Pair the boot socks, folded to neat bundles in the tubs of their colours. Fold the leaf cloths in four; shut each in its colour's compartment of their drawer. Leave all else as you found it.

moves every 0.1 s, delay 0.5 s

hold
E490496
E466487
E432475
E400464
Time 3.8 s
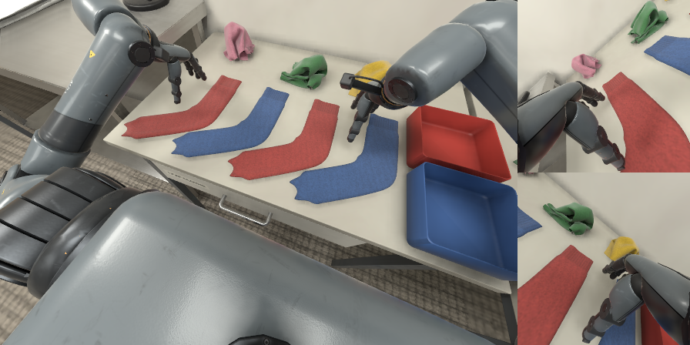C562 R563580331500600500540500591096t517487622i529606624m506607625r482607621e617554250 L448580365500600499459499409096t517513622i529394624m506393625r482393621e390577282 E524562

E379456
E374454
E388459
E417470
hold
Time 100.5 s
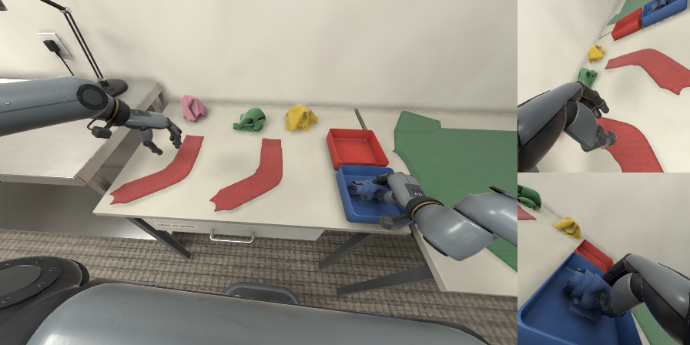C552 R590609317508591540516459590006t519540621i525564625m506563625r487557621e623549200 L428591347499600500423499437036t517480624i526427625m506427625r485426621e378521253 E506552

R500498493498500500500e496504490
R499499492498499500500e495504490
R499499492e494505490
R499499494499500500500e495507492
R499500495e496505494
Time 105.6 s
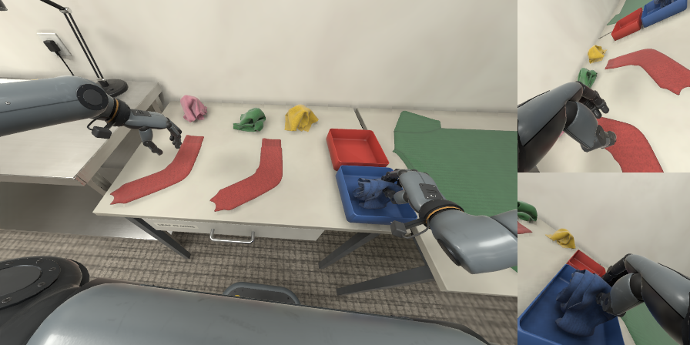C552 R589599314509586549515450585006t519541621i525564625m506563625r487557621e613566186 L428591347499600500423499437036t517480624i526427625m506427625r485426621e378521253 E506552

R501503511512499498500e474530502
R500503510511499498500e477525503
R500503508510499499500e481520503
R501503507508499499500e487514503
R501503505506500499500e492508503
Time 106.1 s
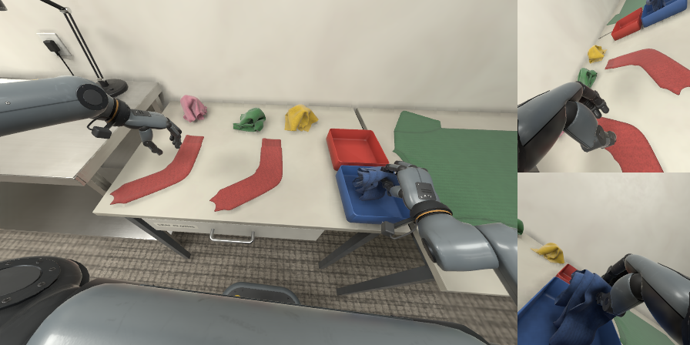C552 R590597321511572568511431571006t519541621i525564625m506563626r487557621e602583184 L428591347499600500423499437036t517480624i526427625m506427625r485426621e378521253 E506552

Re496504501
hold
hold
hold
R501500500
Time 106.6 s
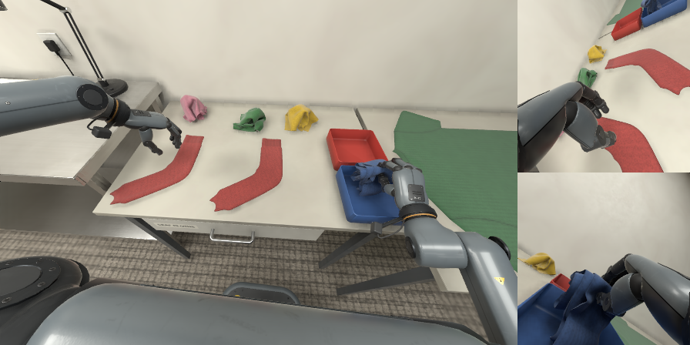C552 R591599326512559580508419558006t519541621i525564625m506563626r487557621e592596186 L428591347499600500423499437036t517480624i526427625m506427625r485426621e378521253 E506552

hold
hold
hold
hold
hold
hold
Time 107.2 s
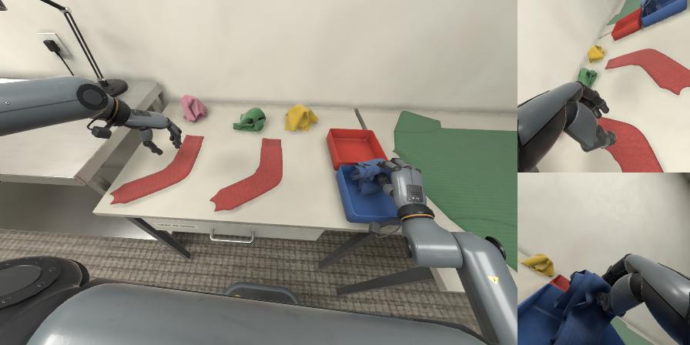C552 R591599327512558581508418557006t519541621i525564625m506563626r487557621e591597186 L428591347499600500423499437036t517480624i526427625m506427625r485426621e378521253 E506552

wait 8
R500500497
R499501495
R499502492
R499503490500499500500
R499503489498499501500
R499503489497500501500e497492490
R499504488496500501500e497492490
R499504488494500501500
R499503490493500500500
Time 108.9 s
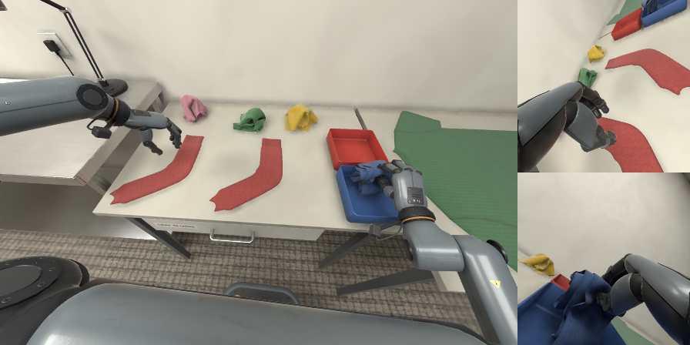C552 R591599325512558581508418557006t519541621i525564625m506563626r487557621e590596184 L428591347499600500423499437036t517480624i526427625m506427625r485426621e378521253 E506552

R498503491494500500500
R499504493493500501500
R499504494491500502500
R499504495490500501500
R500504496491500501500
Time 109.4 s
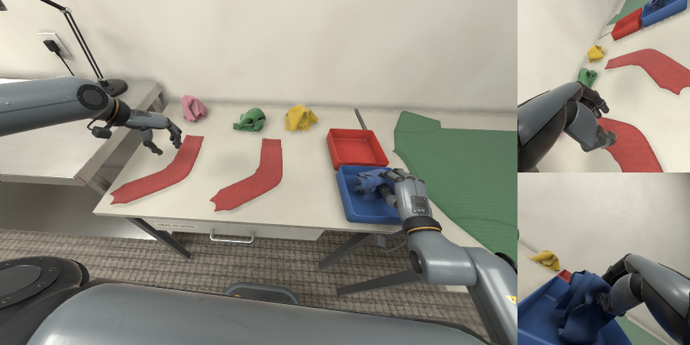C552 R590602318511563577509423563006t519541621i525564625m506563626r487557621e590591178 L428591347499600500423499437036t517480624i526427625m506427625r485426621e378521253 E506552

R500503497492500501500
R500503498492500501500e515488505
R500503499494500501500r500498500
R500502499496500500500
hold
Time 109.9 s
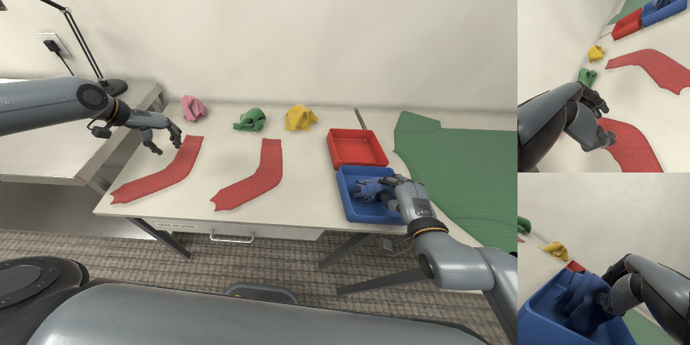C552 R590604314509574566510433574006t519541621i525564625m506563626r487557621e594585177 L428591347499600500423499437036t517480624i526427625m506427625r485426621e378521253 E506552

R500500500m500486494
hold
Rr500498499
hold
R500500500499499501500
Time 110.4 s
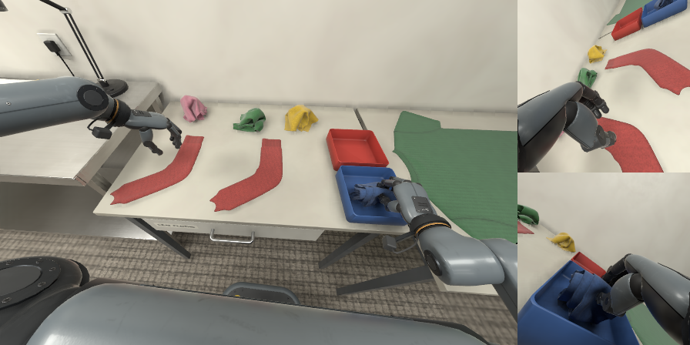C552 R590606313508582556511443581006t519541621i525564625m506563626r487557622e599581179 L428592347499600500423499437036t517480624i526427625m506427625r485426621e378521253 E506552

R500500500498499501500
R500502499496500501500
R499503499495500501500
R499502499494500501500m500486494
R500502499494500500500
R500502499494500500500
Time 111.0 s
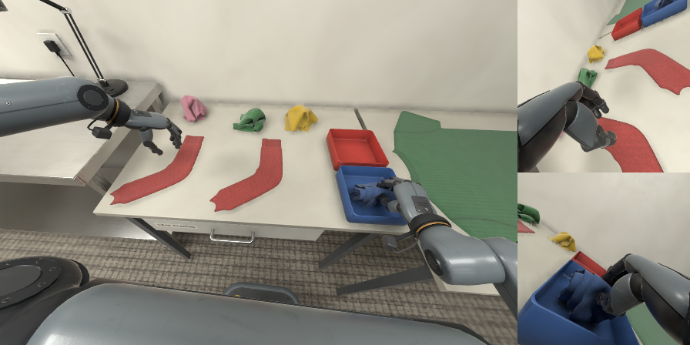C552 R590606313508583556511444582006t519541621i525564625m506563626r487556622e600580179 L428592347499600500423499437036t517480624i526427625m506427625r485426621e378521253 E506552

R499502499494500501500
R499502499495500501500
R500502499497500501500
R500501499498500500500t503529485
hold
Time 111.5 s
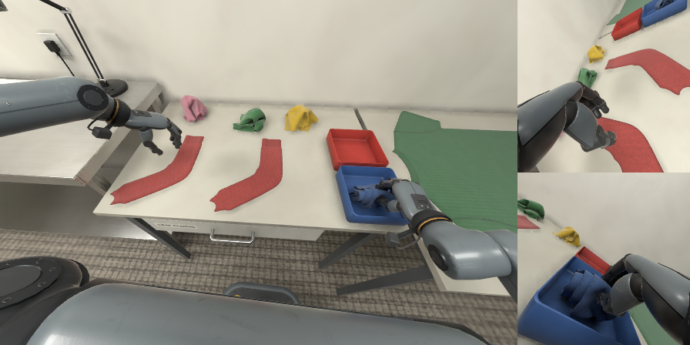C552 R589608312506588548512452587006t519540621i525564625m506563625r487556621e604578182 L428592347499600500423499437036t517480624i526427625m506427625r485426621e378521253 E506552

R500500500
hold
hold
Rt503528486
Rt502522490i498480493m500489495
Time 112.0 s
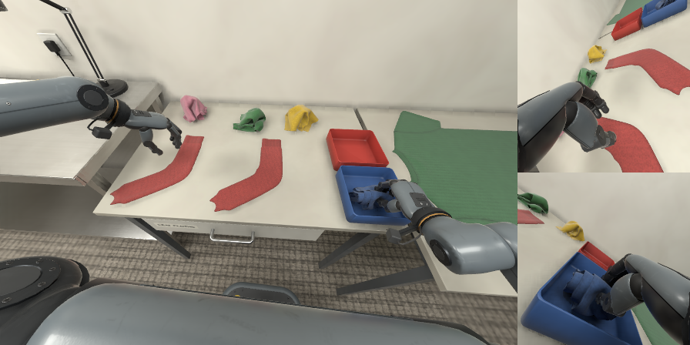C552 R589609311505591541513459590006t519540621i525563625m506563625r487556621e607577184 L428592347499600500423499437036t517480624i526427625m506427625r485426621e378521253 E506552

R500499500t501517493i499483494m500490496
Rt501514494i499485495m500491496r500499500
R500499500t499504499i499492498m500496498r500503500
R500499500t498494501i500498499m500500499r499507500
Rt498493501i500500499m500501499r499507499
Rt499494501
Rt499496501r500502500
Rt500493500i500504500m500504500r500504500
R500499500
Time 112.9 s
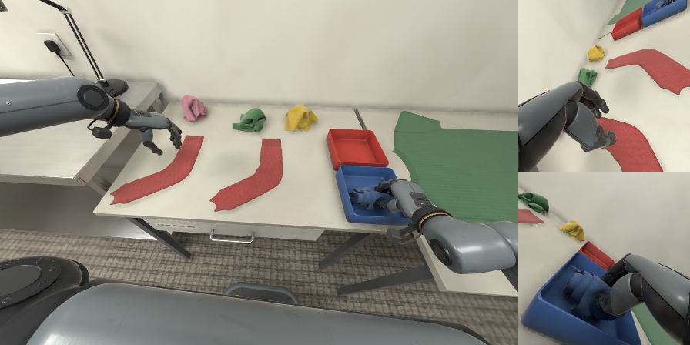C552 R589609311506591541513459590008t518538622i525563625m506562625r487556622e607577184 L428592347499600500423499437036t517480624i526427625m506427625r485426621e378521253 E506552

Rr500503500
Rt501500500r500502500
Rt500499500i500504500m500504500r500505500
hold
hold
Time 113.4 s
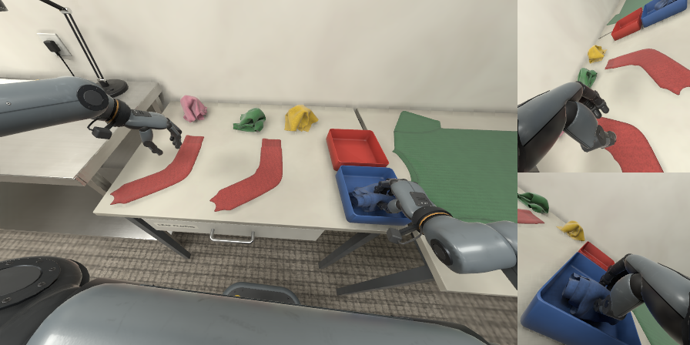C552 R589609311506591541512459590020t516527624i525564624m506564624r486564621e607576184 L428592347499600500423499437036t517480624i526427625m506427625r485426621e378521253 E506552

R500499500
Rt500496500i500504500m500504500r500504500
hold
hold
Rt500498500
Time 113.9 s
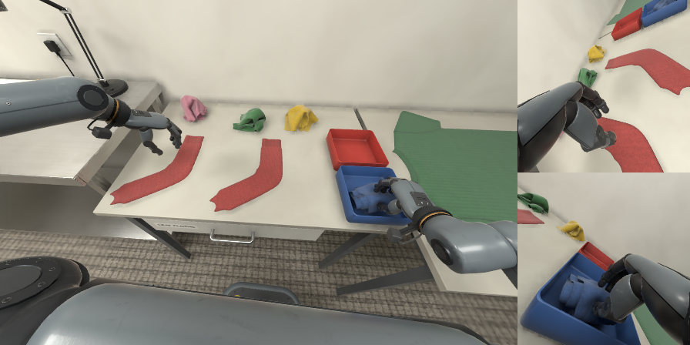C552 R589608311506591541512459590030t517523624i526570625m506570625r485570621e607576184 L428592347499600500423499437036t517480624i526427625m506427625r485426621e378521253 E506552

hold
hold
hold
hold
R500492500498500501500i500501500
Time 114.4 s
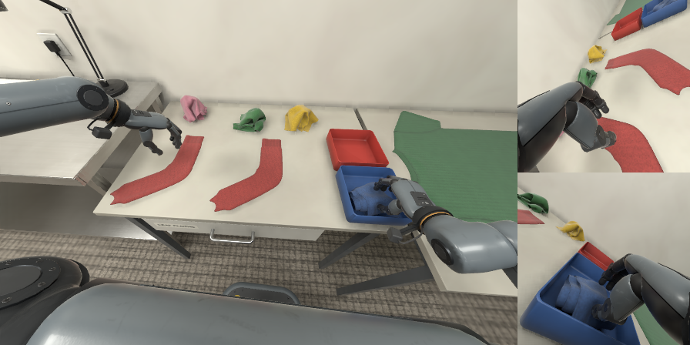C552 R589608311506591541512459590039t517519624i526574625m506575625r485575621e607576184 L428592347499600500423499437036t517480624i526427625m506427625r485426621e378521253 E506552

R500484501497500501500t500499500m500501500r500501500
R501477503495500501500
R501474504494500500500i500501500
R501474506494500500500
R500477508494499501500
R498479511494499501500
R496481515494499501500
R493483520495499501500
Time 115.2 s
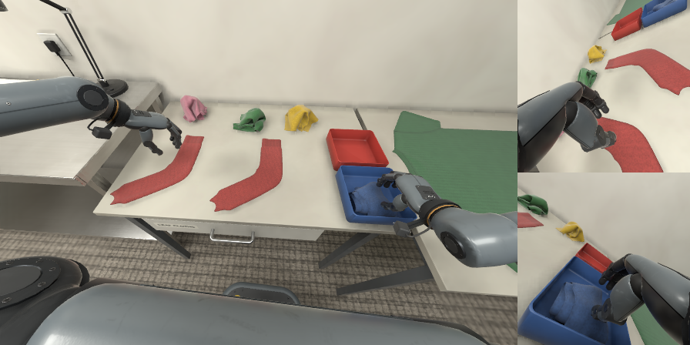C552 R589602312504593537513463592041t516518624i526575625m506575625r485576621e611574187 L428591347499600500423499437036t517480624i526427625m506427625r485426621e378521253 E506552

R491485523495498500500
R490487524496498500500
R490490523496499501500
R492493519497500501500
R494496515498500500500
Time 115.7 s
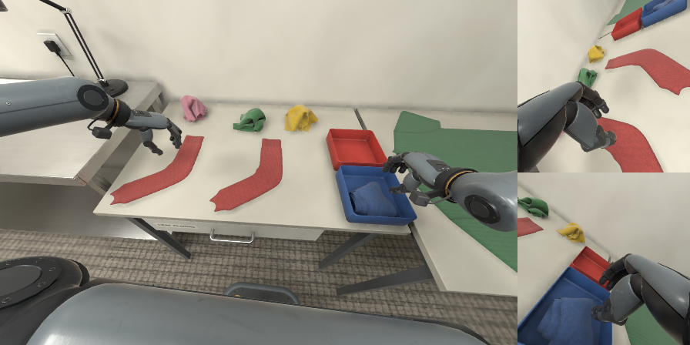C552 R588590317503597526512474596041t516518624i526576625m506576625r485576621e621566201 L428591347499600500423499437036t517480624i526427625m506427625r485426621e378521253 E506552

R497498508
hold
hold
B500500501
B501500509
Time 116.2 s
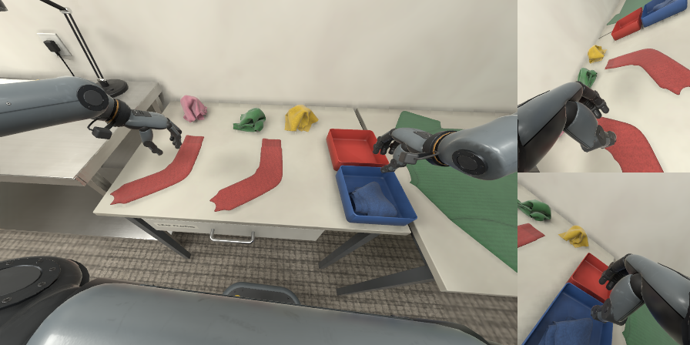C552 R584584328502598518510482598041t516518624i526576625m506576625r485576621e627550220 L428592347499600500423499437036t517480624i526427625m506427625r485426621e378521253 E506552

B503500524
R499500501 L499500500 B506500543
R498500502 L498501500 B508500557
L497501500500500499500 B509501565
B509501569
